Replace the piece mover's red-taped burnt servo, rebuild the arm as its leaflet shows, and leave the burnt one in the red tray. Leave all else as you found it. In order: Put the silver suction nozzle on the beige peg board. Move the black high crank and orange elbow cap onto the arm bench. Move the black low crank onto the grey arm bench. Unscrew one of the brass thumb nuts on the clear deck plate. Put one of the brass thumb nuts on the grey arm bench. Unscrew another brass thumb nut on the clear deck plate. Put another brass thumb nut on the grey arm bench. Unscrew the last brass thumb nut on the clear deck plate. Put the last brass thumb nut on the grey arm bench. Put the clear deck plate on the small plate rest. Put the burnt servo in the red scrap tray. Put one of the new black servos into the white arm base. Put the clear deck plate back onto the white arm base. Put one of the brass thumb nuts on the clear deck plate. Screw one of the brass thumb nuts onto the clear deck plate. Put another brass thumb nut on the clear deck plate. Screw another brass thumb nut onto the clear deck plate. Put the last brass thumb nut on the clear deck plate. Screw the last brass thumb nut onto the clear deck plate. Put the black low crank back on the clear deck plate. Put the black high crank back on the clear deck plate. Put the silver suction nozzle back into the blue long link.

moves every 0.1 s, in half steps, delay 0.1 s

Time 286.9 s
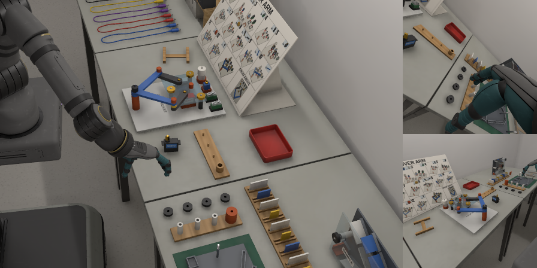C544 R468745467500600500599500516081t513490603i518589604m503589605e393662509

hold
R500494516
R498486540
R498476566
R498470578
R498466584
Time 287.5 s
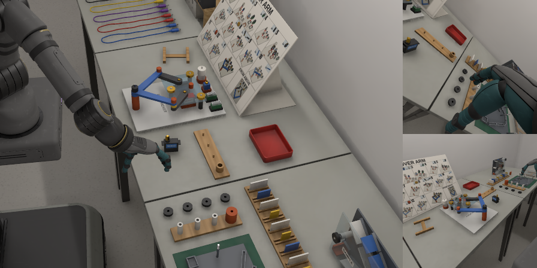C544 R468743472500600500599500516081t513490603i518589604m503589605e391661512

R496464586
R496468592
R494478600
R496488608
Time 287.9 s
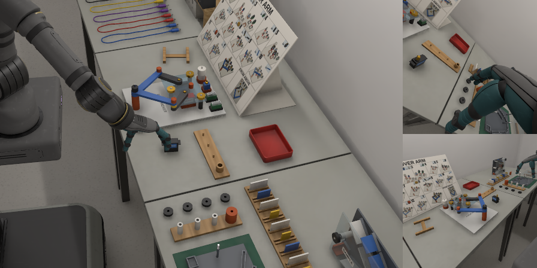C544 R468738485500600500599500516081t513490603i518589604m503589605e385658519

R496496614
R496498616
R496498616
R496498616
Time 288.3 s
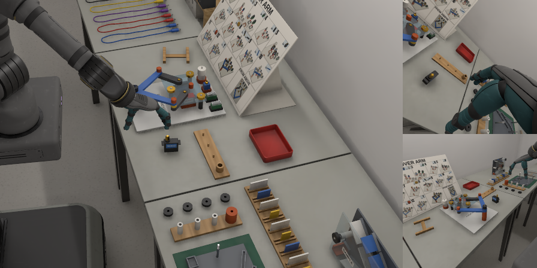C544 R467737502500600500599500516081t513490603i518589604m503589605e378657526

R496498614
R496498614
R494498614
R492498616
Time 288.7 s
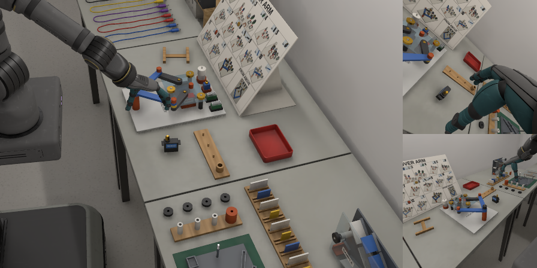C544 R466736519500600500599500516081t513490603i518589604m503589605e372657530

R492496616
R494496596
hold
R500498528
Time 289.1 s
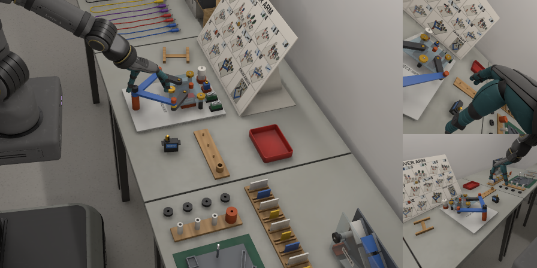C544 R465736537500600500599500516081t513490603i518589604m503589605e368657533

hold
R502500502
hold
hold
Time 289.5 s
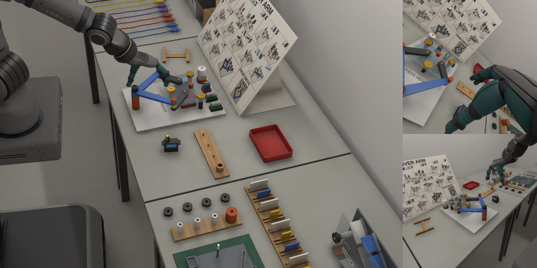C544 R465736540500600500599500516081t513490603i518589604m503589605e368657534

hold
R502500498
R504500498
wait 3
R506500502
R524504526500496498500
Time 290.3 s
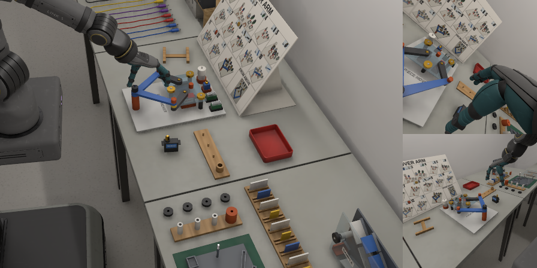C544 R465736540500600500599500516081t513490603i518589604m503589605e368657534

R546508554500492496500
R564510578502488494500
R574510590502488492500
R576508594504488490500
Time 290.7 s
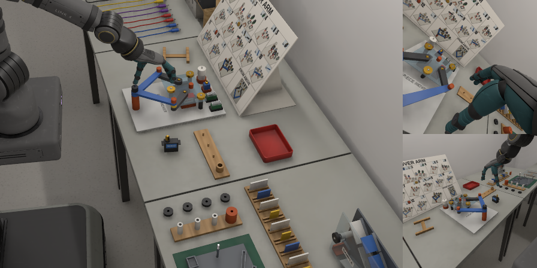C544 R471737548502600500598499520081t513490603i518589604m503589605e377657531

R576510594504486490500
R574508596504486490500
R572510590504486492500
R554508568
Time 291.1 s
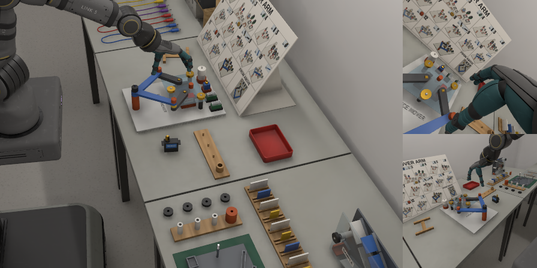C544 R483738562506600502596494527081t513490603i518589604m503589605e392659527

R532506540502494496500
hold
hold
hold
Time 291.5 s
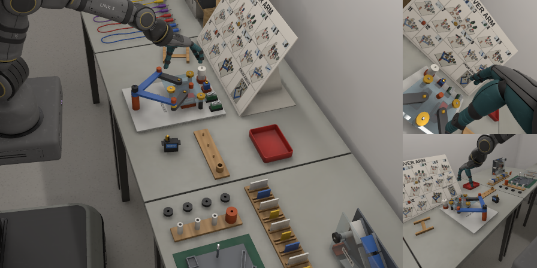C544 R488739569508600503595492530081t513490603i518589604m503589605e397661527

hold
R478502492500512502500t500505501i500495501m500494500
R454504488500522504500t500511501i500489501m500489500
R432506484498532506500i500488501m500488500
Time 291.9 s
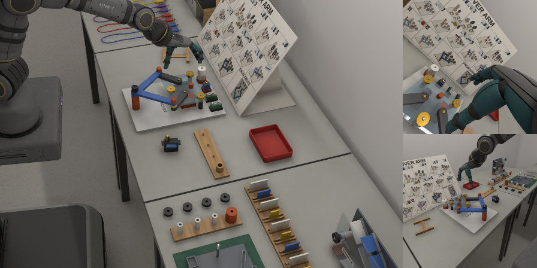C544 R487740568508600503596492528081t513492604i518586605m503587605e396661527

R424506482498536508500t500513500i500488500m500488500
R424508480498538508500t500511500i500489500m500488500
R424510480500538508500t500505500i500498500m500498500
R424510480500538508500t501521498i500487499m500492499
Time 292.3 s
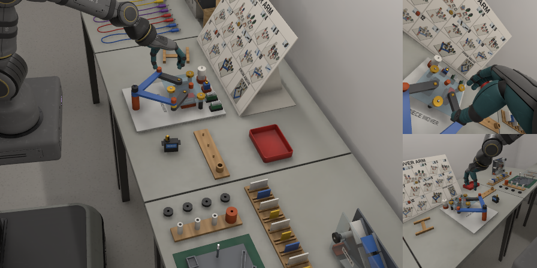C544 R476741566504600501599495510053t513506605i518571606m503572605e387658530

R424512482500536508500t500504500i500497500m500496500
R428522484498532508500t501516498i500489499m500493499
R432534486498526504500t500494500i500503500m500499500
R436542486498520502500
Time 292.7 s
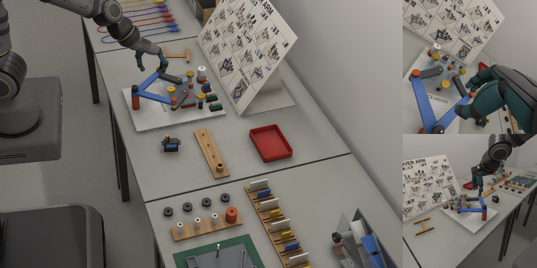C544 R464743563501600501600499491034t513518604i518564605m503567605e378657531

R442544486500516502500t499492501
R456532488500512502500i500502500
hold
R490508496
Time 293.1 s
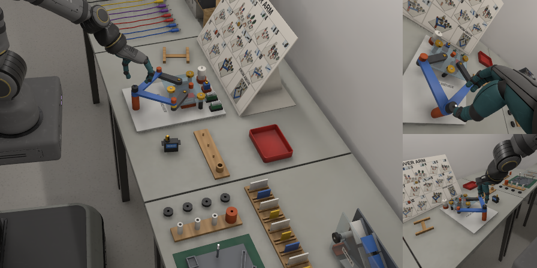C544 R455749562500600500598500482044t513511605i518568605m503567605e373657532

hold
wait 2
R502500500
R500504500
R500510502
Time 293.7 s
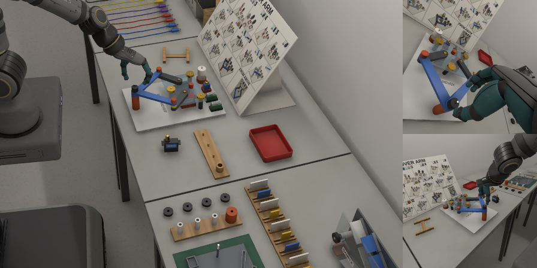C544 R454750561500600500598500482044t513511605i518568605m503567605e373657532

R498514502
R498516502
R498516502
R498514500
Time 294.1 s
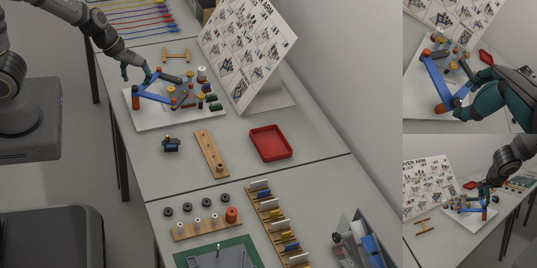C544 R454752562500600500598500482044t513511605i518568605m503567605e374657532

R498514500
R496516500
R496516502
R496516502
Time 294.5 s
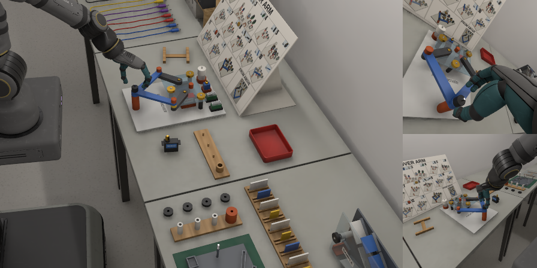C544 R453754562500600500598500482044t513511605i518568605m503567605e376657532

R500516500
R500516498
R502516498
R502514498
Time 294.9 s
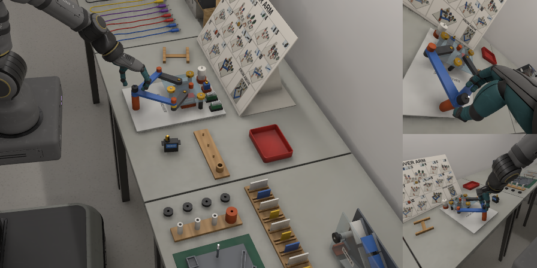C544 R453757562500600500598500482044t513511605i518568605m503567605e378657532

R502514498
hold
hold
hold
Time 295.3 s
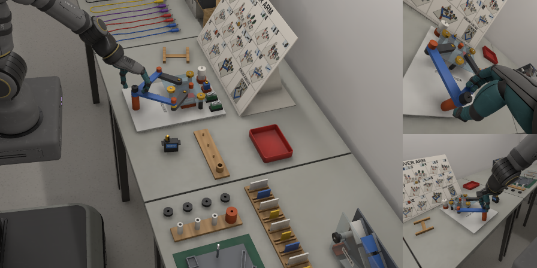C544 R453759562500600500598500482044t513511605i518568605m503567605e380657532

hold
Rt500501500i500499500
Rt500506500i500495500m500495500
hold
Ri500495500
Rt500505500i500495500m500496500
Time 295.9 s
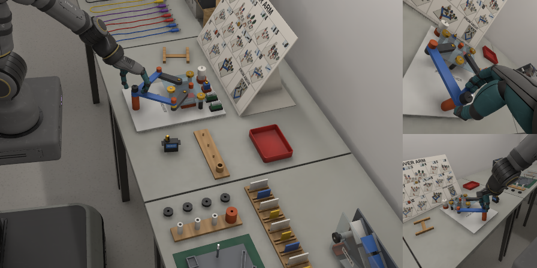C544 R453759562500600500598500482037t513515605i518564605m503564605e381657532

Rt500505500i500495500m500496501
Ri500495500m500496501
Rt500505500i500495500m500495500
Rt500505500i500495500m500494500
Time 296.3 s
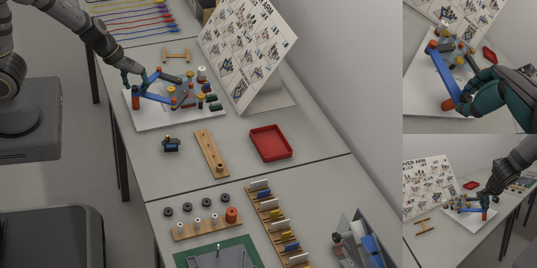C544 R453759562500600500598500482026t513520605i518558605m504559606e380657532

Rt500505500i500495500m500494500
Rt500505500i500495500m500495500
Rt500505500i500495500m500495500
Rt500500499i500495500m500499500
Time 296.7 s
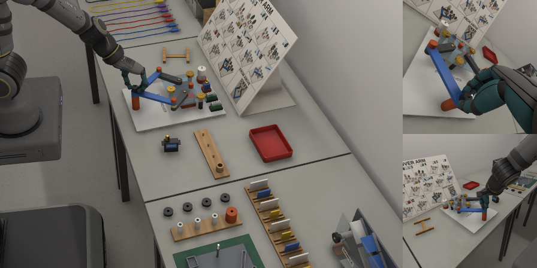C544 R453759562500600500598500482017t513525605i518553605m504554606e380657532

Rt500506498i500497499m500498499
Rt501512496i500494497m500497498
Rt502519494i499491496m500495498
Rm500495498
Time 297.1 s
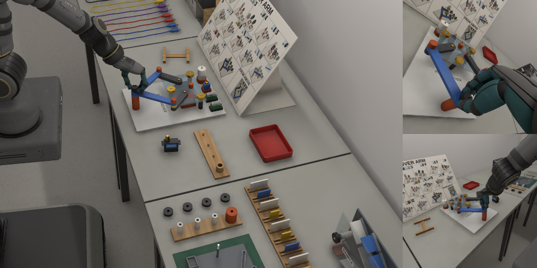C544 R453759562500600500598500482013t513526604i518551605m503553605e380657532

Rt501511497i499494498m500496499
hold
hold
R500496500
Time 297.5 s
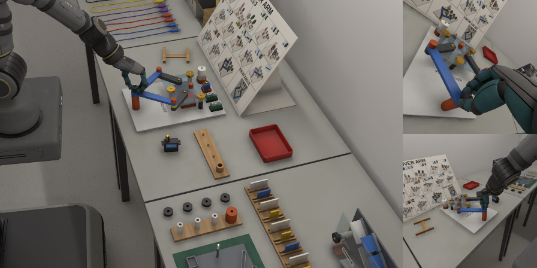C544 R453759562500600500598500482013t513527604i517551605m503553605e380657532

R502492500
R502488500
R502486500
R502484498
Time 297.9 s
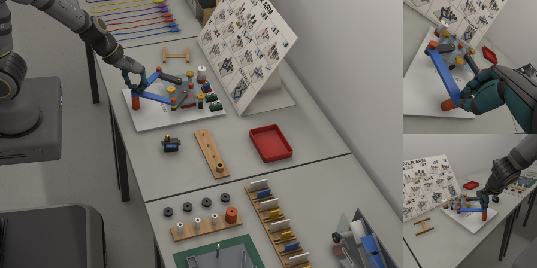C544 R453758562500600500598500482013t513527604i517551605m503553606e380657532

R502484498
R502482498
R502482498
R502482498
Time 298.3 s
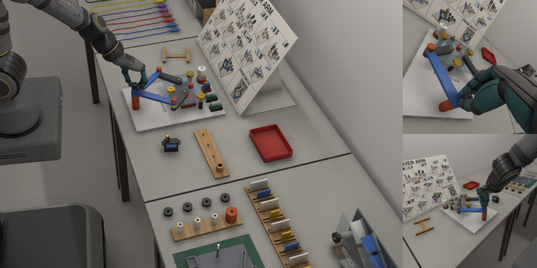C544 R453755562500600500598500482013t513527604i517551605m503553606e377657532

R500482498
R500484498
R500484498t500510497m501495498
R502484498
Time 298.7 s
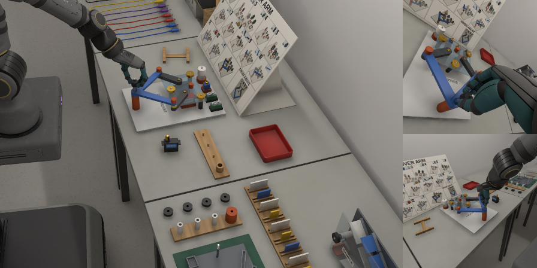C544 R453753562500600500598500482013t513527604i517551605m503553606e375657532

R502482498
R502484500
R502484498e482500506
R502484498
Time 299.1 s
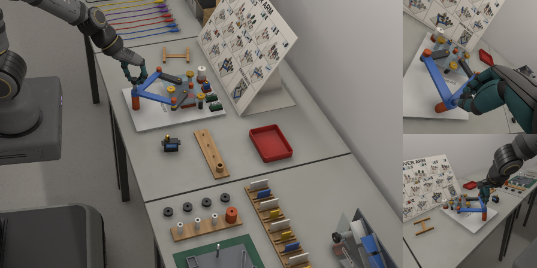C544 R453750562500600500598500482013t513527604i517551605m504553605e373657532

R502482498
R500486500
hold
hold
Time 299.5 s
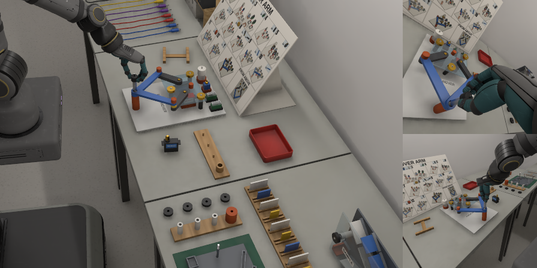C544 R453748562500600500598500482013t513527604i517551605m504553605e370657533

R502498498
hold
hold
R502496498
R506486492
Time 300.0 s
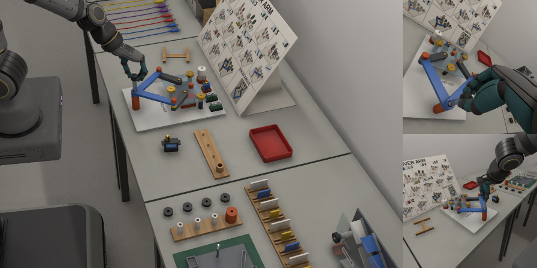C544 R453747562500600500598500482013t513527604i517551605m504553605e370657533

R514474482
R536478460
R558488440
R578500422
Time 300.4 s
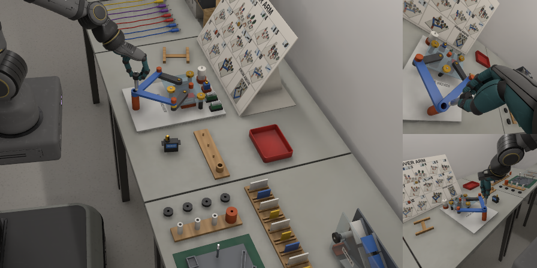C544 R456744559500600500598500482013t513527604i517551605m504553605e369657532

R588504416
R592506412
R592506412t499512496i500493498m500494497
R592506412t500513496i500492498
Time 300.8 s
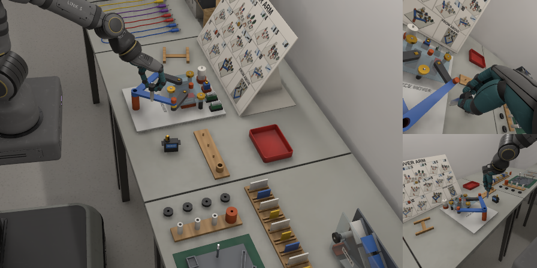C544 R469745547499600500598501482013t513527604i517551605m504553605e377657531

R592506414t500515495i500491497m500493497
R590506414
R590506414
R588504414
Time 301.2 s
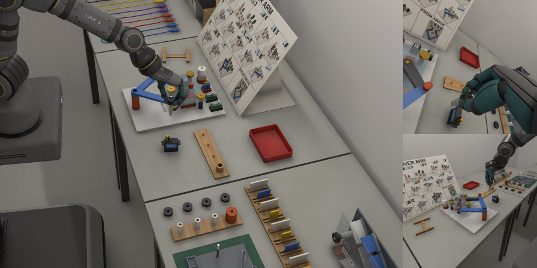C544 R483746534499600500598501482012t512527604i518550605m503553605e389658527

R590504414
R590504414
R590506418
R580512426
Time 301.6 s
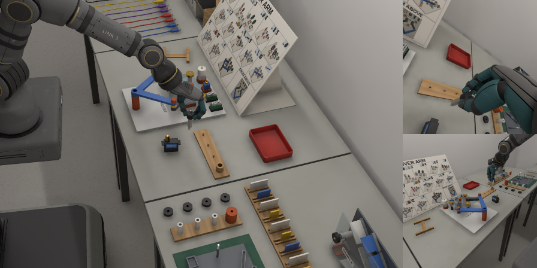C544 R498747519499600500598501482012t512527604i518550605m503553605e403664519

R568520438
R556526446
R552528452
R550530452t502515495
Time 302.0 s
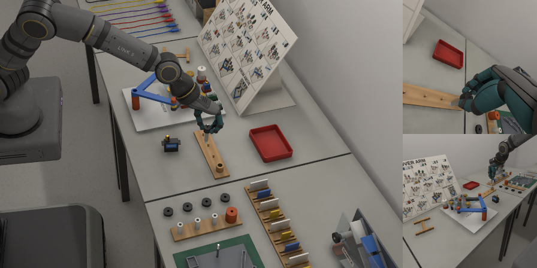C544 R507750511499600500598501482012t512527604i518550605m503553605e409669514

R550534454
R550534454
R548534456
R536526466
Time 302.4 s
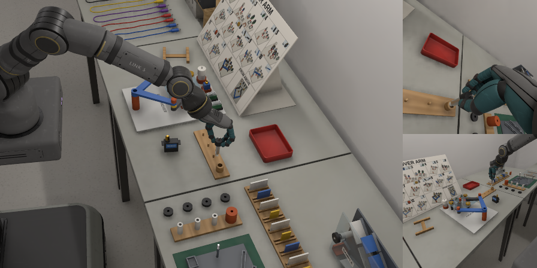C544 R515755504499600500598501482012t512527604i518550605m503553605e416675510

hold
hold
hold
hold
